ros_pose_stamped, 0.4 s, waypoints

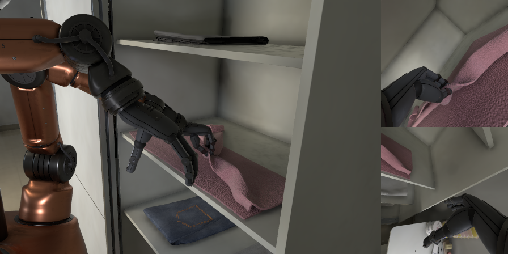R 446 -118 1162, 0 0 -100, 100 0 0, 81, tips 13 -10 103, 18 89 104, 3 90 105, -11 90 102. L 475 271 1039, 33 20 -92, -80 -46 -39, 0, tips 13 -37 103, 17 -48 106, 4 -46 104, -11 -42 103. Camera 567 -532 1373, -17 94 -30, 98 19 3
right_pose: {position: {x: 0.4464, y: -0.1182, z: 1.1625}, orientation: {x: -0.707, y: -0.707, z: 0.000, w: 0.000}}
right_gripper: {position: 0.0806}
right_thumb: {thumb_x: 0.0125, thumb_y: -0.0103, thumb_z: 0.1033}
right_index: {index_x: 0.0177, index_y: 0.0890, index_z: 0.1043}
right_middle: {middle_x: 0.0033, middle_y: 0.0896, middle_z: 0.1053}
right_ring: {ring_x: -0.0105, ring_y: 0.0899, ring_z: 0.1022}
left_pose: {position: {x: 0.4747, y: 0.2711, z: 1.0395}, orientation: {x: -0.850, y: 0.488, z: -0.096, w: 0.172}}
left_gripper: {position: 0.0000}
left_thumb: {thumb_x: 0.0126, thumb_y: -0.0366, thumb_z: 0.1029}
left_index: {index_x: 0.0167, index_y: -0.0483, index_z: 0.1057}
left_middle: {middle_x: 0.0037, middle_y: -0.0456, middle_z: 0.1042}
left_ring: {ring_x: -0.0109, ring_y: -0.0422, ring_z: 0.1025}

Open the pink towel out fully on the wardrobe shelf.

right_pose: {position: {x: 0.4464, y: -0.1184, z: 1.1624}, orientation: {x: -0.707, y: -0.707, z: 0.000, w: 0.000}}
left_pose: {position: {x: 0.4350, y: 0.2429, z: 1.0209}, orientation: {x: -0.900, y: 0.414, z: -0.054, w: 0.127}}
left_thumb: {thumb_x: 0.0170, thumb_y: -0.0633, thumb_z: 0.0880}
left_index: {index_x: 0.0162, index_y: -0.0273, index_z: 0.0966}
left_middle: {middle_x: 0.0040, middle_y: -0.0386, middle_z: 0.1011}
left_ring: {ring_x: -0.0109, ring_y: -0.0402, ring_z: 0.1025}
